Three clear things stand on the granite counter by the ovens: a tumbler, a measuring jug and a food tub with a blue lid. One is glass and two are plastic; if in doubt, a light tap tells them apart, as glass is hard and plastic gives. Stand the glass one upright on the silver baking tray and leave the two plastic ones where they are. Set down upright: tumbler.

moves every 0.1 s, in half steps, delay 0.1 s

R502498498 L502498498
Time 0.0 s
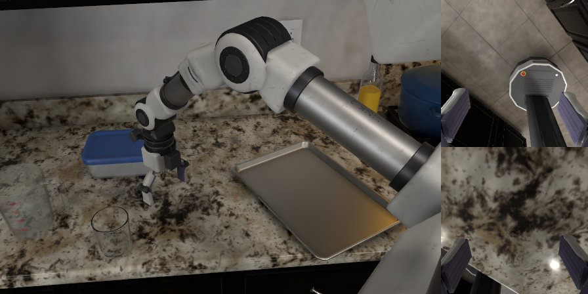C535 R466661437500600500565500576096e515559395 L407621324500600500565500576096e456520282

R500488496
R497474492
R493460489
R489454487
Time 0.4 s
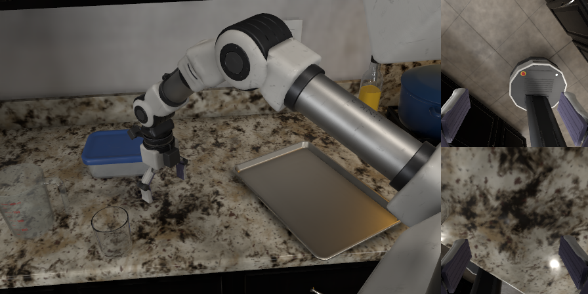C535 R465656436500600500565500576096e515557393 L407621324500600500565500576096e456520282

R482452478
R472454467
R463464458
R455472453
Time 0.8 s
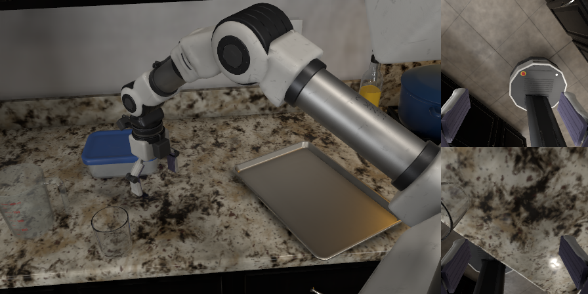C535 R460648431500600500565500576096e514553389 L407621324500600500565500576096e456520282

R453482448
R452488446
R456494447
R459500449
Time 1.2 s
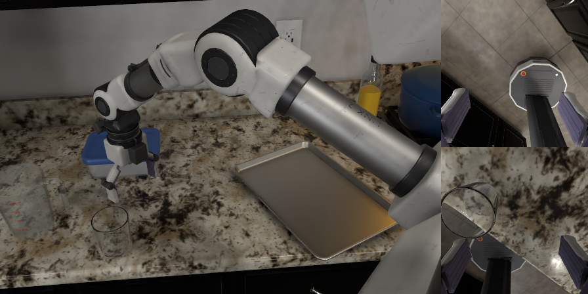C535 R449645420501600500565499576096e507554380 L407621324500600500565500576096e456520282

R461502451
R467504456
R472502461
R478504465
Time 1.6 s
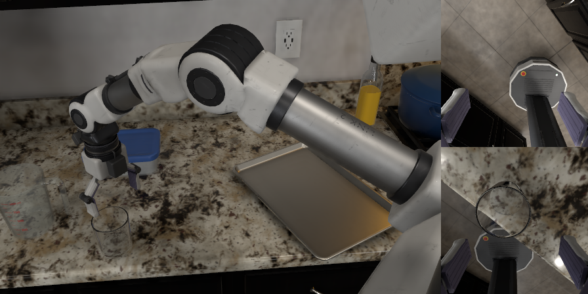C535 R442646411501600500565499576096e503556374 L407621323500600500565500576096e456520282

R485502474
hold
hold
hold
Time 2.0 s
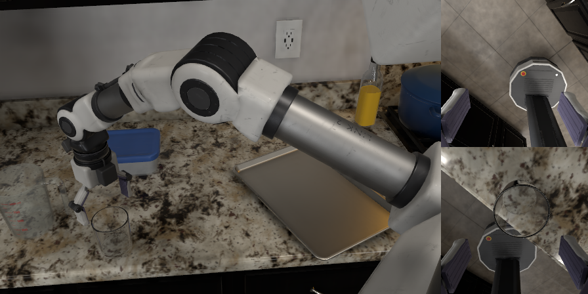C535 R439646407500600500565500576096e502557372 L407621323500600500565500576096e456520282

hold
hold
R504496498
R506496499
hold
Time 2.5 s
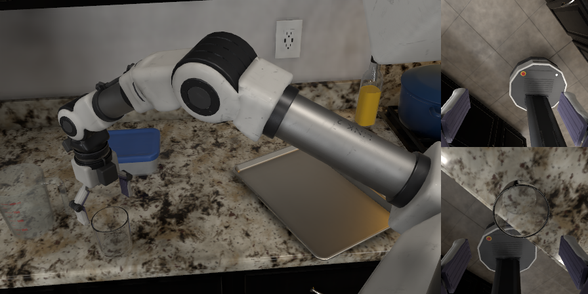C535 R439646408500600500565500576096e502557372 L407621323500600500565500576096e456520282

hold
hold
R502500500
R502504502
R502508504
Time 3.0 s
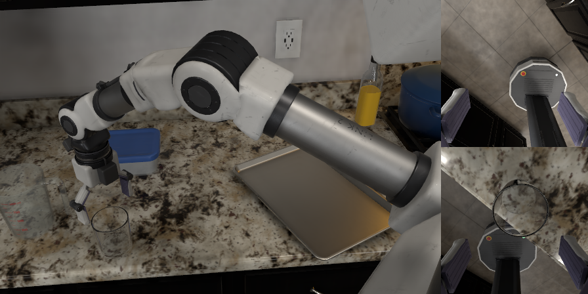C535 R440646408500600500565500576096e502557372 L407621323500600500565500576096e456520282

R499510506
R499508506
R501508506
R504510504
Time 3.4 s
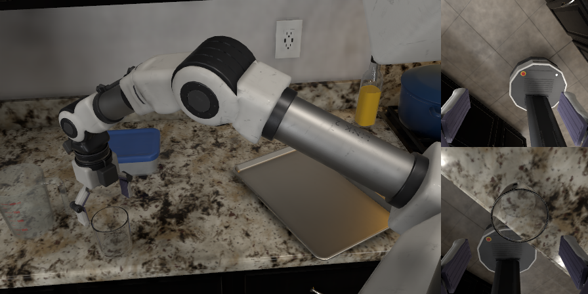C535 R439648409500600500565500576096e501560373 L407621323500600500565500576096e456520282

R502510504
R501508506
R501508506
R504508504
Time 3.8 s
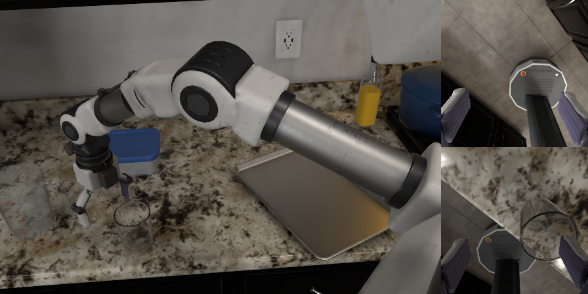C535 R439650410500600500565500576096e501562374 L407621323500600500565500576096e456520282

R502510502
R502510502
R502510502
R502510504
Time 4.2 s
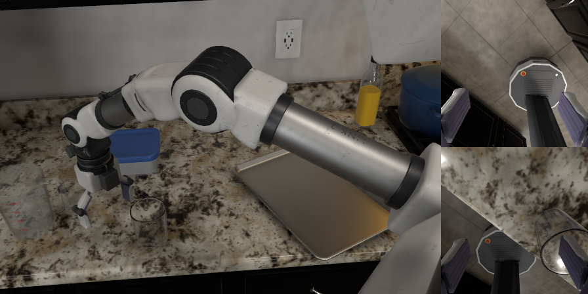C535 R438653411500600500565500576096e501564375 L407621323500600500565500576096e456520282

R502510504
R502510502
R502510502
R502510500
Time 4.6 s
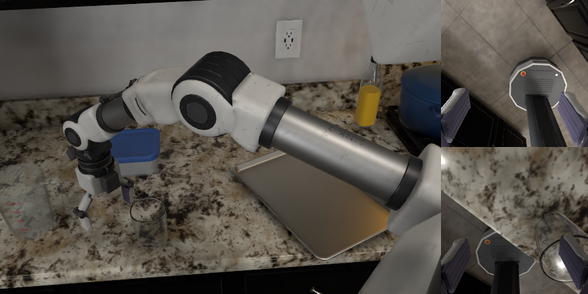C535 R438655412500600500565500576096e500566376 L407621323500600500565500576096e456520282

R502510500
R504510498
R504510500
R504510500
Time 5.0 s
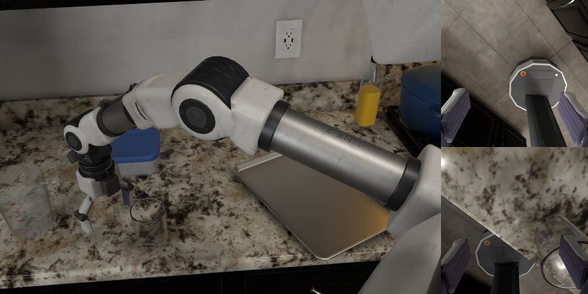C535 R438658412500600500565500576096e500568377 L407621323500600500565500576096e456520282

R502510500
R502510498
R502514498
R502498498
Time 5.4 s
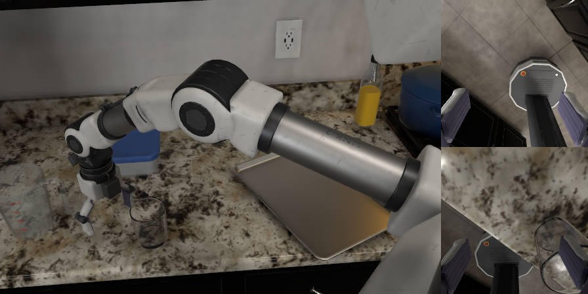C535 R438659413501600500565499576096e500569377 L407621323500600500565500576096e456520282

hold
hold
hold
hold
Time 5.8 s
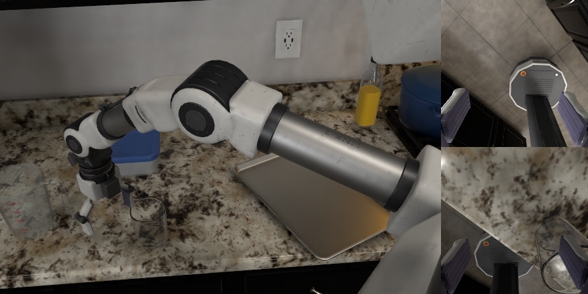C535 R438659413501600500565499576096e500569377 L407622324500600500565500576096e456520282

hold
R506488499
R508476499
R516464502
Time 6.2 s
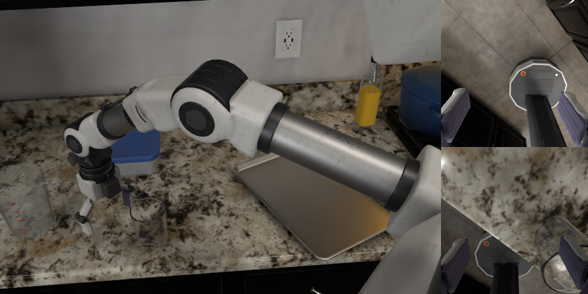C535 R438658412500600500565500576096e500567377 L407622323500600500565500576096e456520282

R526464505
R537468510
R547476511
R553486514
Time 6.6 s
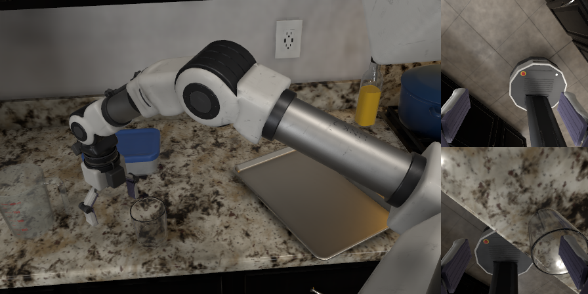C535 R443652414500600500565500576096e504558377 L407621323500600500565500576096e456520282

R555496514
R551502516
R545504515
R539506512
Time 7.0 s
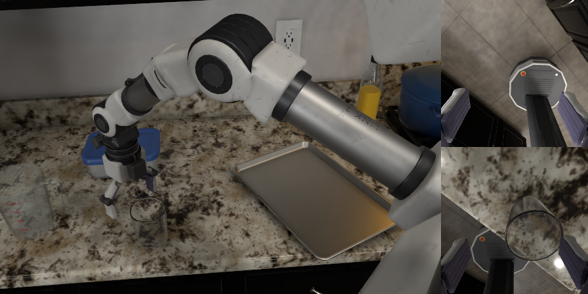C535 R452651417500600500565500576096e507553379 L407621323500600500565500576096e456520282

R533508508
R522504504
hold
hold
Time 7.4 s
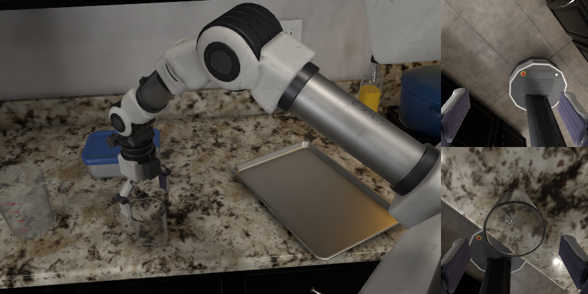C535 R458652419500600500565500576096e510551381 L407621324500600500565500576096e456520282

hold
hold
hold
R502500498
hold
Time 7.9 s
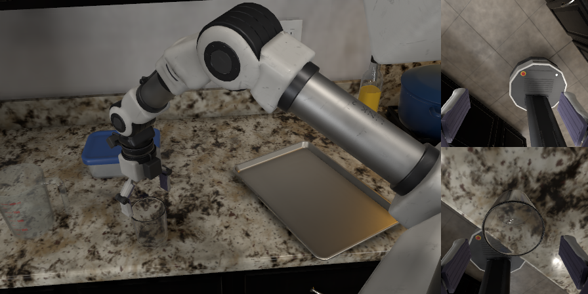C535 R458653419500600500565500576096e510551381 L407621324500600500565500576096e456520282

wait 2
R500500498
R500504496
R500508496
R500510498
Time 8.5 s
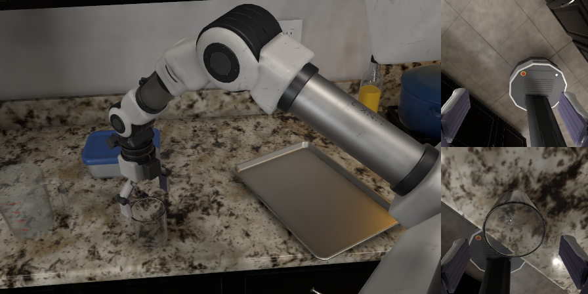C535 R458653419500600500565500576096e509552381 L407621323500600500565500576096e456520282

R500510498
R502510498
R502510498
R502510498
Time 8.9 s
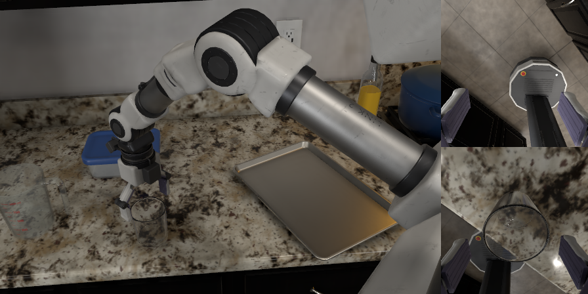C535 R458655419500600500565500576096e509553381 L407621324500600500565500576096e456520282

R500508498
R500508498
R502510498
R502510500
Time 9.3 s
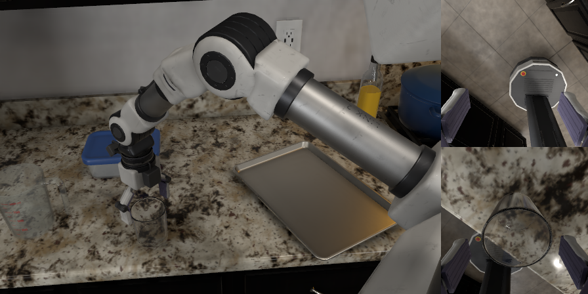C535 R457658418500600500565500576096e508554381 L407621323500600500565500576096e456520282

R502510500
R502510498
R504512498
R502512498
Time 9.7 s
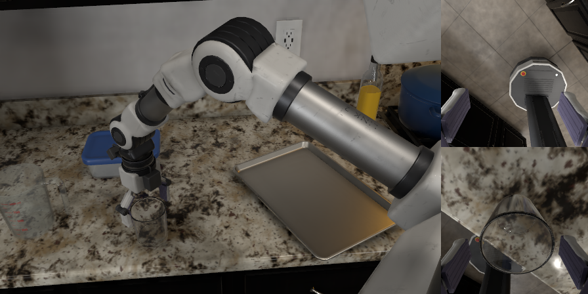C535 R457660419500600500565500576096e507556382 L407621324500600500565500576096e456520282

R502510498
R502510498
R504510498
R504510498
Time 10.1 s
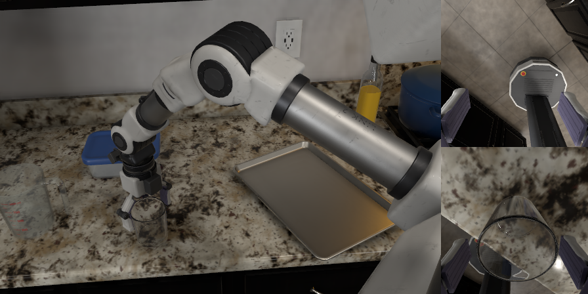C535 R457663419500600500565500576096e507558382 L407621324500600500565500576096e456520282

R504510498
R502512498
R502510500
R502510500
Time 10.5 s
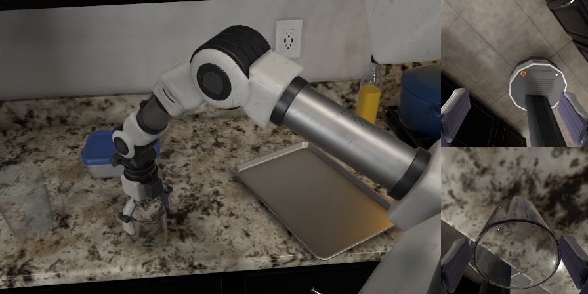C535 R458666418500600500565500576096e506560383 L407621323500600500565500576096e456520282

R502508500
R502508500
hold
R502500498
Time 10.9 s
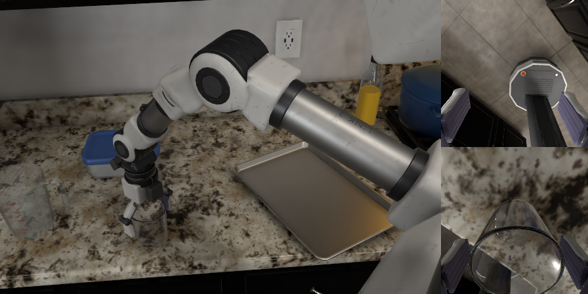C535 R457667419500600500565500576096e506561384 L407621324500600500565500576096e456520282

hold
hold
R502498498500500500474
hold
hold
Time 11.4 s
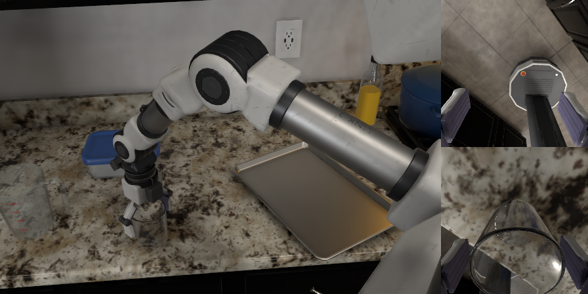C535 R457668419500600500565500576092e506561384 L407621323500600500565500576096e456520282

hold
hold
hold
R504486498500502500490
R506470501500504500500
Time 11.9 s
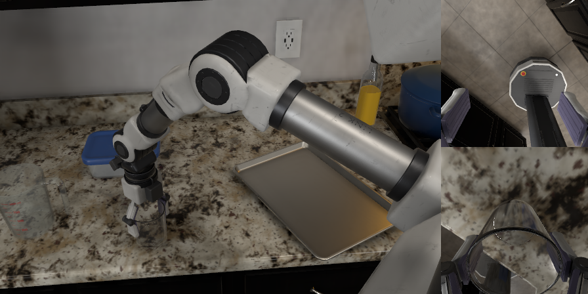C535 R457667419500600500565500576078e506561384 L407621323500600500565500576096e456520282

R508452499500506500500
R512442499500506500500
R520440502500506500500
R527442507500506500500
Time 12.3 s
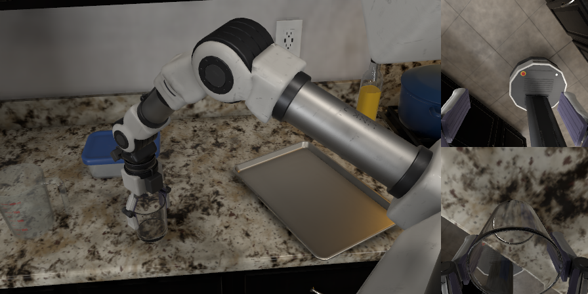C535 R459659419500600500568500573077e509553382 L407621324500600500565500576096e456520282

R539448514500508500500
R550454518500508500500
R560464519500508500500
R568470520500508500500
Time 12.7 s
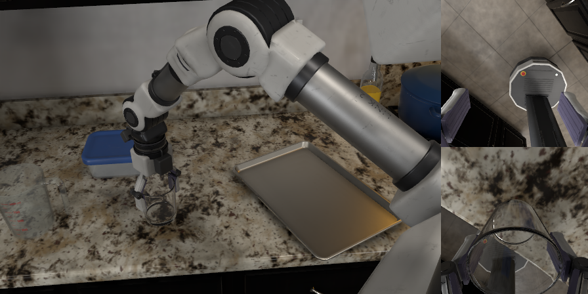C535 R467649422500600500572500570077e517543384 L407622324500600500565500576096e456520282

R574476520500508498500
R576478521500510498500
R578484521500510498500
R580486523500510500500
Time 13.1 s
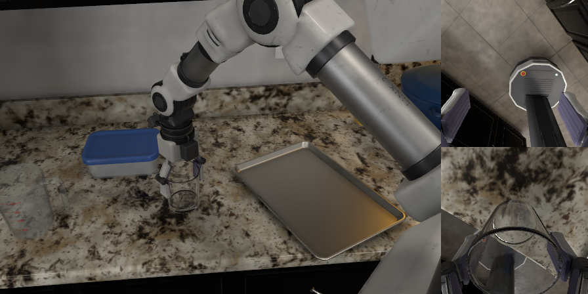C535 R479645426500600500575500566077e525538387 L407621324500600500565500576096e456520282

R584490526500510498500
R586492526500510498500
R586494526500510498500
R583492528502510498500
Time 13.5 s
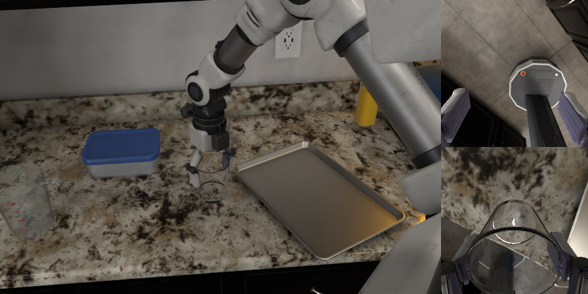C535 R496644431500600499580501560077e539533395 L407621324500600500565500576096e456520282

R581492529502510498500
R581494529502510498500
R583496528500512498500
R583496528500512498500
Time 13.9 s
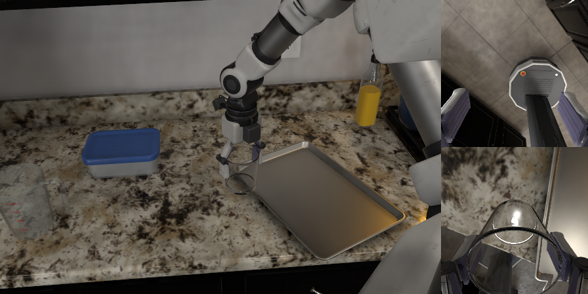C535 R514643438499600500584501554077e562532406 L407621324500600500565500576096e456520282

R583498528500510498500
R583502528502510498500
R584504524502510498500
R580506521500510498500
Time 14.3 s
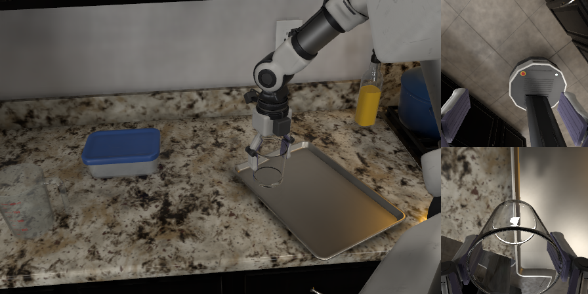C535 R528643443499600499587501549077e578535411 L407621324500600500565500576096e456520282

R576508521500510496500
R572510522500510496500
R568514520502508498500
R562518517502508498500
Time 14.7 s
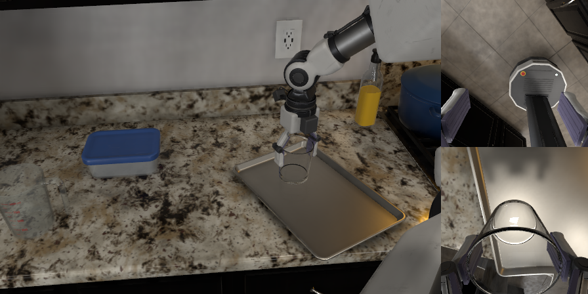C535 R546646449499600499591501542077e604547416 L407621324500600500565500576096e456520282

R557526514500508498500
R549530512500508498500
R537536508500508498500
R526540505502506498500
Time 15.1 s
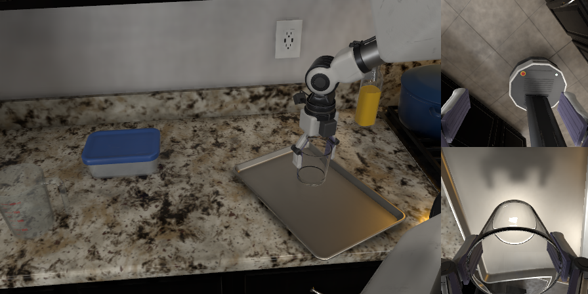C535 R556652452499600499593501537077e616558418 L408621324500600500565500576096e456520282

R516540502500506498500
R508536501
R504520498500504500500
R502506496502502500500
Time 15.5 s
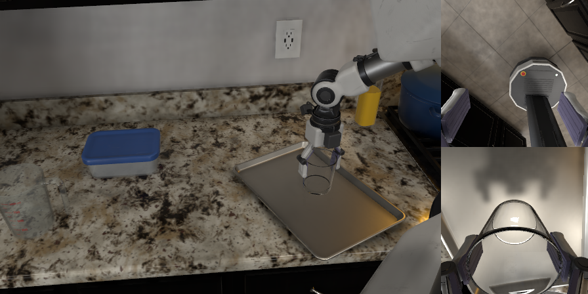C535 R559660453500600499594500534077e615561420 L407621324500600500565500576096e456520282

hold
hold
hold
hold
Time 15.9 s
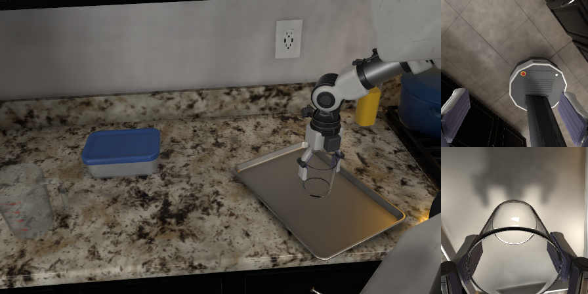C535 R559661453500600500594500533077e615562420 L408621324500600500565500576096e456520282

hold
R498494496
hold
hold
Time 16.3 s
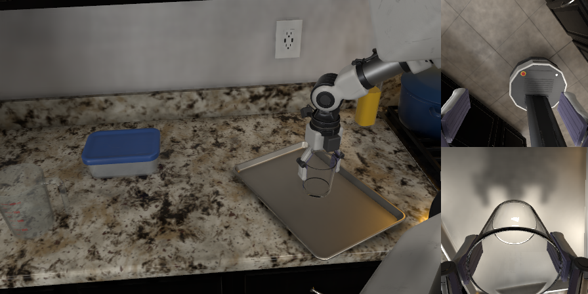C535 R558661453500600500594500533077e615561420 L407621324500600500565500576096e456520282

hold
R502498496
R502502498
R502506498
R500508496
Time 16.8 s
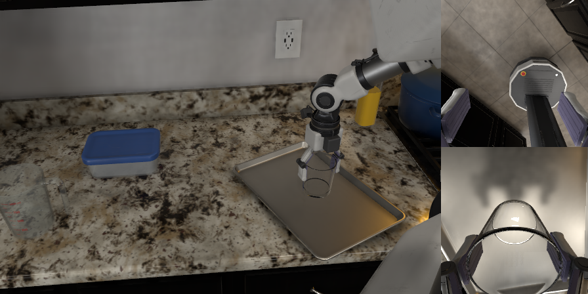C535 R558662454500600500594500533077e614561420 L407621324500600500565500576096e456520282

R501508494
R501508494
R502506496
R500504496
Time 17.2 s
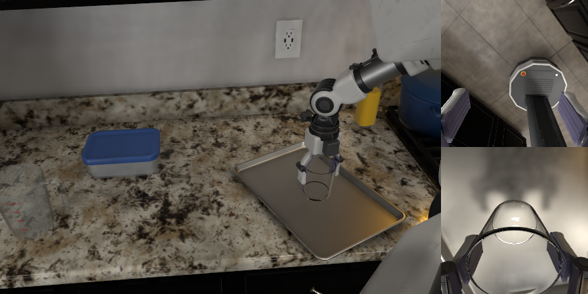C535 R558664453500600500594500533077e612562421 L407621324500600500565500576096e456520282

R500502496
R500502496
R500500496
R501500494
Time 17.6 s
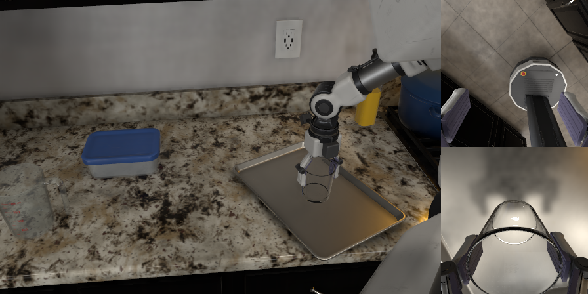C535 R558666453500600500594500533077e612562421 L407621324500600500565500576096e456520282

R503500494
R502502496
hold
R500496496
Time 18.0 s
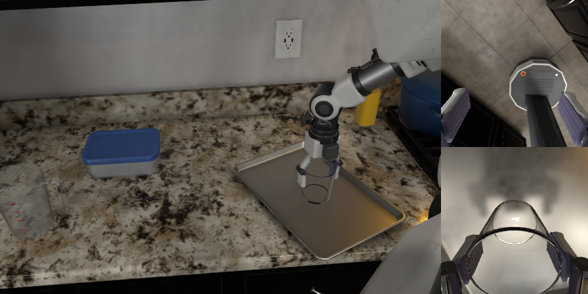C535 R558666453500600500594500533077e611562422 L407621324500600500565500576096e456520282

hold
hold
R502496496
hold
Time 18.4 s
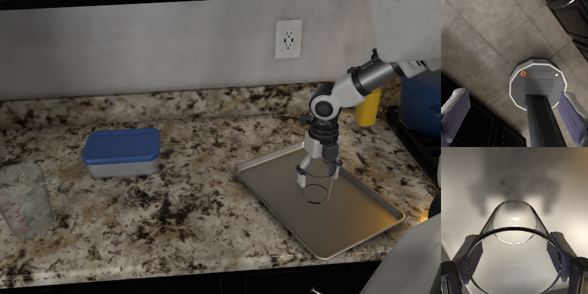C535 R558666453500600500594500533077e611562421 L407621324500600500565500576096e456520282

hold
R502498498500500500518
hold
hold
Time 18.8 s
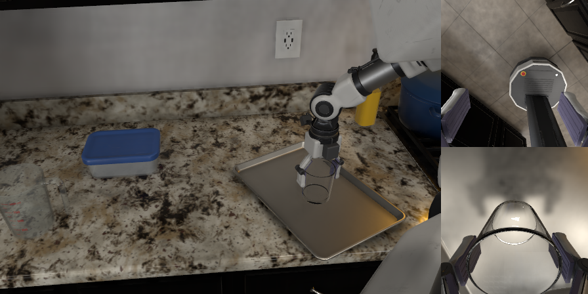C535 R559666453500600500594500533096e611562422 L407621324500600500565500576096e456520282

R500496496
hold
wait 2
R500488496
R500478496
